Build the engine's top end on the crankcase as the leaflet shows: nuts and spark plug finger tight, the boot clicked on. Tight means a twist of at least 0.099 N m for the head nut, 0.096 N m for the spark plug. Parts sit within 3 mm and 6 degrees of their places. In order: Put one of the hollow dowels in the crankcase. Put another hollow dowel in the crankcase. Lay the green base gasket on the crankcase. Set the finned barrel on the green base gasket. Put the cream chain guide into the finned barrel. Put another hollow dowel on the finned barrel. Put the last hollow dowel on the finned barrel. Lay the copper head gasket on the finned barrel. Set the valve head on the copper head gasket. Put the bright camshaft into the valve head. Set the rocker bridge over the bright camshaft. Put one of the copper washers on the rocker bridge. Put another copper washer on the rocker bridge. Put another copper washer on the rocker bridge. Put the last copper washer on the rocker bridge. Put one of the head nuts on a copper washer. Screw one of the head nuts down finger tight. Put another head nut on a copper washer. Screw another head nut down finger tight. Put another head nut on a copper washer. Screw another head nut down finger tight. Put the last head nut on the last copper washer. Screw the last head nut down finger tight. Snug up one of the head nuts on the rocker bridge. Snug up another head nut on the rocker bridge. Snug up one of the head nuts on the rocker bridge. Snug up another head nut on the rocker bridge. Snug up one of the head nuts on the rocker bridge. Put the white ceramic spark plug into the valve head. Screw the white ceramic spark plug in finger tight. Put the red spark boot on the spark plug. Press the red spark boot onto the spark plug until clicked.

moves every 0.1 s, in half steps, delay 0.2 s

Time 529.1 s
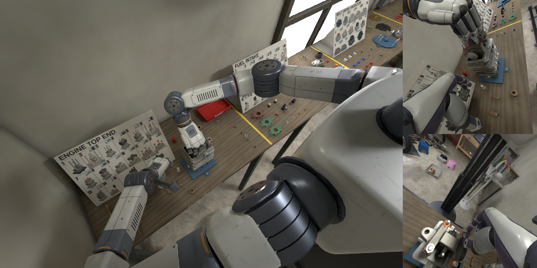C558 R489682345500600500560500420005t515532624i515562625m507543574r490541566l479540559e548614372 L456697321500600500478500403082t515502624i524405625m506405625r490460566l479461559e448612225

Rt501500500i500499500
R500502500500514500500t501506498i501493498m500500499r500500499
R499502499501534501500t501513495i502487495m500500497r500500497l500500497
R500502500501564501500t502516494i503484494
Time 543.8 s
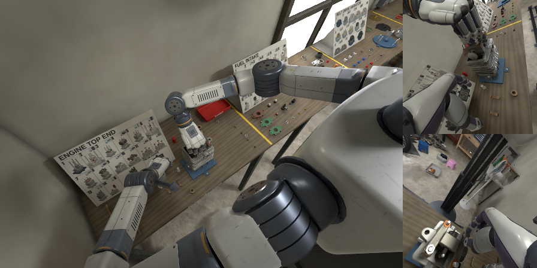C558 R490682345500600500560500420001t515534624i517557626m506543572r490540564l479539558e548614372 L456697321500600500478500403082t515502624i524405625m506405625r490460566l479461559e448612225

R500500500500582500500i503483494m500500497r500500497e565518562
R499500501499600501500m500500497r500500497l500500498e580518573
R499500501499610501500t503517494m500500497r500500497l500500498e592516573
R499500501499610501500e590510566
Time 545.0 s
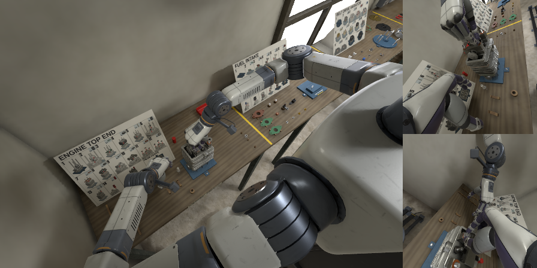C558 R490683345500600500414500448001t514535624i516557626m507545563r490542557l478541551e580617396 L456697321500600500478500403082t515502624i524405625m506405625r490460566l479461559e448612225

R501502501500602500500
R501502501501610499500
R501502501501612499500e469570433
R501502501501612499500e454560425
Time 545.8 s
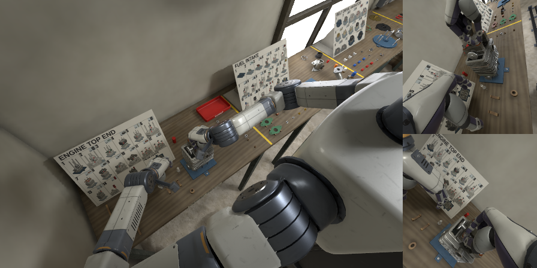C558 R489682345499600499430500571001t515535624i516557626m507545563r490542556l478541551e577640379 L456697321500600500478500403082t515502624i524405625m506405625r490460566l479461559e448612225

hold
hold
hold
Rt502509497i502491497
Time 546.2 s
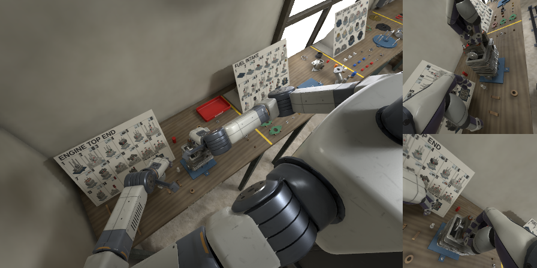C558 R489682345499600500450500587001t515535624i516557626m507545563r490542556l478541551e571642372 L456697321500600500478500403082t515502624i524405625m506405625r490460566l479461559e448612225

Rt500501500i500499500
Rt500498500i500502500
Rt500496500i499503500
Rt500492500i499508499m500500502r500499502l500499501
Ri499508499m500499505r500499504l500499503
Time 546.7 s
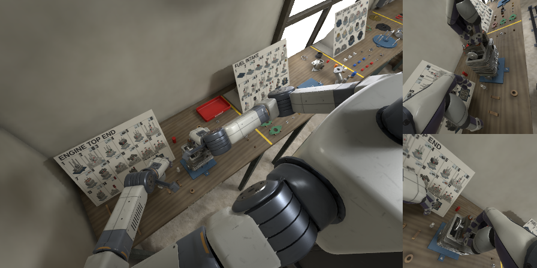C558 R490683345500600500450500586004t515533624i516559626m507545563r490542556l478541551e570642371 L456697321500600500478500403082t515502624i524405625m506405625r490460566l479461559e448612225

Rt500497500m500497506l500499503
Ri500502500m500499506r500499506l501499505
R500498500500492500500i500499500l500500503
R501498501500472500500m499501504r500499505l500500503
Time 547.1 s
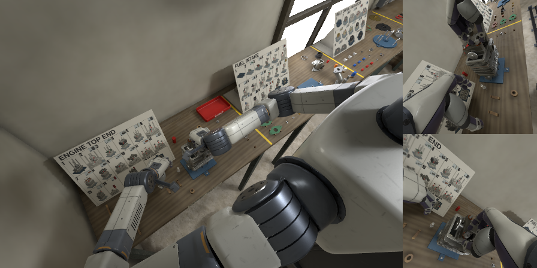C558 R490683345500600500450500586013t515527624i515567625m507543568r490541560l478540554e570642371 L456697321500600500478500403082t515502624i524405625m506405625r490460566l479461559e448612225

R501498501500446500500m499501503r500500502
R501498501500418500500m500500502r500500502l500500502e545466567
R501498501500400500500m500500502l501499502e551452579
R500498503499390501500e548440579
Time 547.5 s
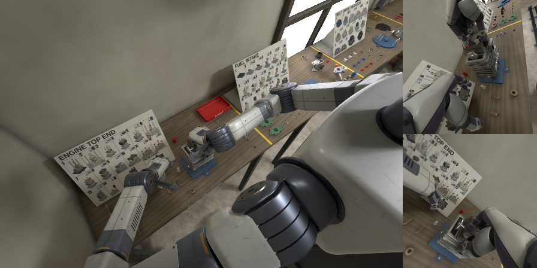C558 R490682345500600501431500573013t515527624i515567625m506543572r490540565l478540558e573641375 L456697321500600500478500403082t515502624i524405625m506405625r490460566l479461559e448612225

R500498500497390500500e539434570
R499498499497390500500e526424561
R499498499497394500500
R499498501499402501500
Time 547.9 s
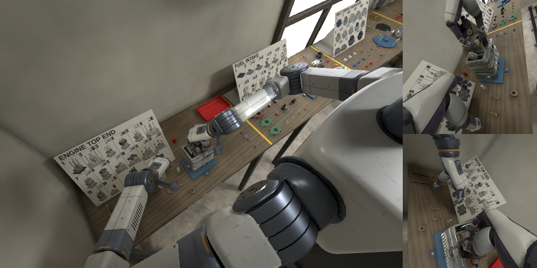C558 R490682345501600501401501511013t515527624i515566625m506543574r490540566l479539559e581630389 L456697321499600500478500403082t515502624i524405625m506405625r490460566l479461559e448612225

R499498501499414501500
R497498503499418501500
R499498501497422500500
R497498500497420500500
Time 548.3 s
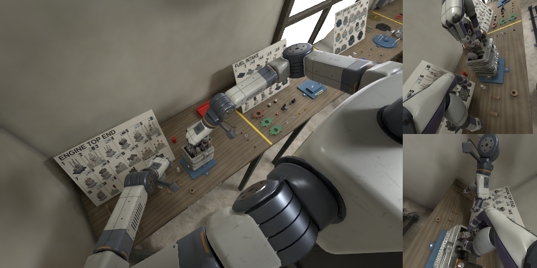C558 R490682345500600501413501450013t515527624i515566625m506543574r490540566l479539559e580616397 L456697321500600500478500403082t515502624i524405625m506405625r490460566l479461559e448612225

R499500499499412499500
R499500499500402500500
R499500499500394500500
R499500499499390501500
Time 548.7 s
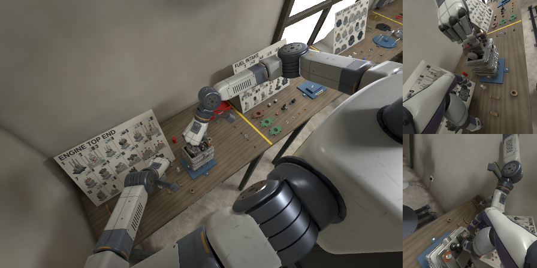C558 R490682345500600501445501417013t515527624i515566625m506543574r490540566l479539559e574614395 L456697321499600500478500403082t515502624i524405625m506405625r490460566l479461559e448612225

R500502497499390499500
R500502497500390500500
R500502500501406499500
R500502500501426499500
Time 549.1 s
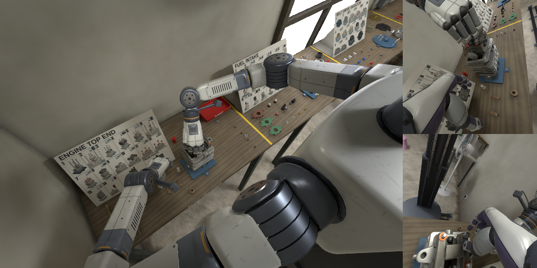C558 R490682345500600499520500402013t515527624i515567625m506543574r490540566l479539559e560616384 L456697321499600500478500403082t515502624i524405625m506405625r490460566l478461559e448612225

R501502501501454499500
hold
hold
hold
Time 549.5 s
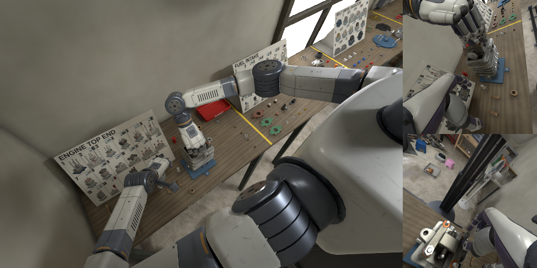C558 R490683344500600499560499420012t515527624i515566625m506543574r490540566l479539559e549614372 L456697321500600500478500403082t515502624i524405625m506405625r490460566l478461559e448612225

hold
Rt500504500i500496500
hold
Rt500504500i500496500
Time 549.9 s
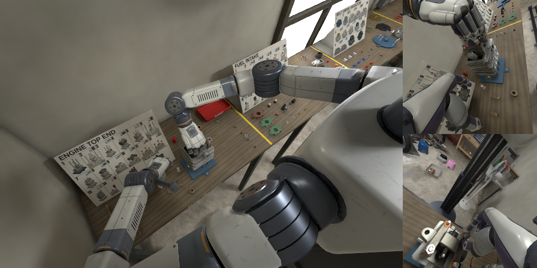C558 R490683345500600499560499420012t515527624i515566625m506543574r490540566l479539559e548614372 L456697321500600500478500403082t515502624i524405625m506405625r490460566l478461559e448612225

Rt500504500i500496500
Ri500496500
Rt500504500i500496500
Rt500499500i500496500
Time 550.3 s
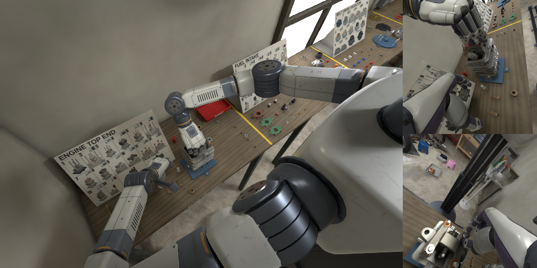C558 R490683345500600500560500420005t515532624i515561625m506543574r490540566l479539559e548614372 L456697321500600500478500403082t515502624i524405625m506405625r490460566l478461559e448612225

Rt500501500i500499500
Rt501508497i501493497m500500499r500500498l500500499
Rt501515495i502487495m500500497r500500497l500500497
R499502501500508500500t502518494i503485494r500500497
R499500501500526500500m500500497r500500497l501500497
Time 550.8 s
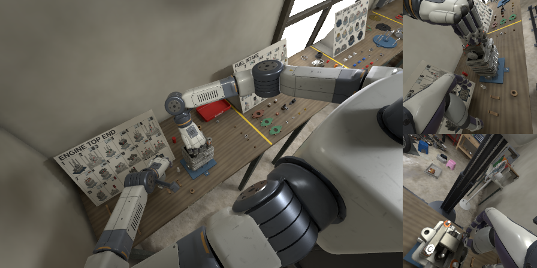C558 R490683345500600500560500420003t515533624i516558625m506543574r490540566l479539559e548614372 L456697321500600500478500403082t515502624i524405625m506405625r490460566l478461559e448612225

R500500500501550501500m500500497r500500497l501501497
R500500500501578501500t501515495i502485494m500500497r500500497
R501500501500598500500t502515495m500500497r500500497l500500498
R500500503499608501500m500500497r500501497l500500498
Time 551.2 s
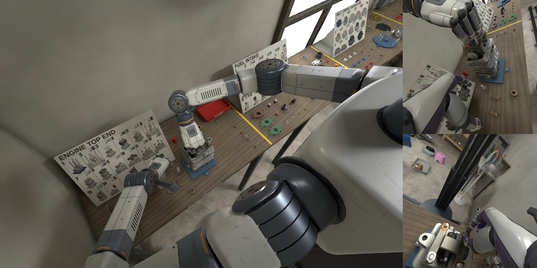C558 R490683345500600501542501409000t515535624i517558625m506543569r490540561l480540555e552615375 L456697321500600500478500403082t515502624i524405625m506405625r490460566l478461559e448612225

R500500503499610501500e593516566
R500500503500612500500t504515495m500500497r500501498l500501498e588504560
R501500501500608500500e574492548
R501500501499598501500e562500532
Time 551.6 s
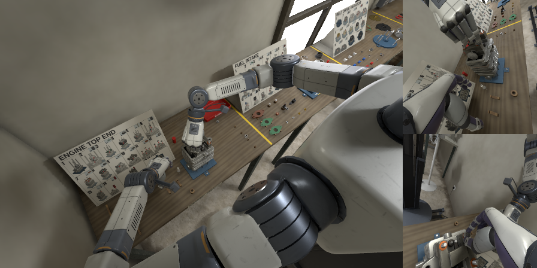C558 R490683345500600501473501404000t514535624i516558625m506544566r490541558l479540553e568620388 L456697321500600500478500403082t515502624i524405625m506405625r490460566l478461559e448612225

R501502501500590503500m500501498r499501499l500501499e549506522
R501502501499586501500e537518509
R501502501500588500500e528530498
R501502501500590500500r500501499l500501500e523550481
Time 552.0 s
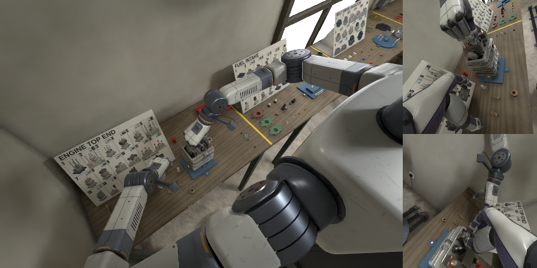C558 R490683345500600500426500433000t514535624i516558625m506544564r490541557l479541551e580620395 L456697321500600500478500403082t515502624i524405625m506405625r490460566l478461559e448612225

R501500501503598500500
R501500501503606500500
R501500501503612500500
R501500501503614500500e463566427
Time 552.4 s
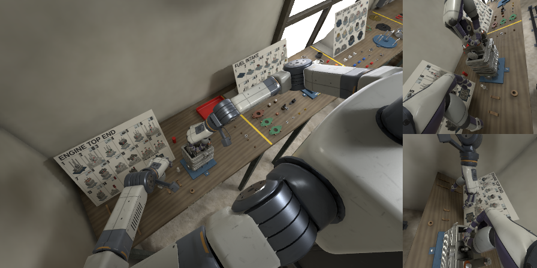C558 R490683345500600499400500494001t514536624i516558625m506545563r490542556l478542551e584628392 L456697321500600500478500403082t515502624i524405625m506405625r490460566l478461559e448612225

R500500500501612499500e449554421
R500500500501606499500e444544418
R500500500501588499500e449532427
R500500500503564497500e456510451
